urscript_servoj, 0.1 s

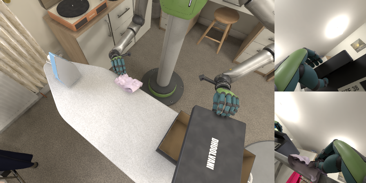R joints 2 8 -1 81 135 -60 -122, 533 -110 902, 67 73 -17, 6 17 98, 0, tips 15 39 125, 22 51 126, 4 48 126, -13 47 121, -28 49 110. L joints 24 69 -62 105 -76 -66 138, 572 393 1014, 97 11 -23, -22 -5 -97, 47, tips 15 -16 124, 21 -77 125, 4 -78 125, -13 -78 122, -28 -80 109. Camera 900 217 1588, -39 -25 -89, -51 86 -2
servoj([0.0384, 0.1369, -0.0096, 1.4076, 2.3545, -1.0499, -2.1242]) # right
rq_move(255) # right
set_thumb([0.015, 0.039, 0.125]) # right
set_index([0.022, 0.051, 0.126]) # right
set_middle([0.004, 0.048, 0.126]) # right
set_ring([-0.013, 0.047, 0.121]) # right
set_little([-0.028, 0.049, 0.110]) # right
servoj([0.4267, 1.2003, -1.0760, 1.8251, -1.3313, -1.1584, 2.4136]) # left
rq_move(131) # left
set_thumb([0.015, -0.016, 0.124]) # left
set_index([0.021, -0.077, 0.125]) # left
set_middle([0.004, -0.078, 0.125]) # left
set_ring([-0.013, -0.078, 0.122]) # left
set_little([-0.028, -0.080, 0.109]) # left

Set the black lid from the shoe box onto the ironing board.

set_thumb([0.016, 0.056, 0.119]) # right
set_index([0.020, 0.040, 0.122]) # right
set_middle([0.005, 0.043, 0.123]) # right
set_little([-0.028, 0.049, 0.109]) # right
servoj([0.4269, 1.2010, -1.0758, 1.8267, -1.3302, -1.1577, 2.4125]) # left
rq_move(147) # left
set_thumb([0.015, -0.020, 0.124]) # left
set_index([0.021, -0.073, 0.125]) # left
set_middle([0.004, -0.074, 0.125]) # left
set_ring([-0.013, -0.074, 0.122]) # left
set_little([-0.028, -0.075, 0.109]) # left
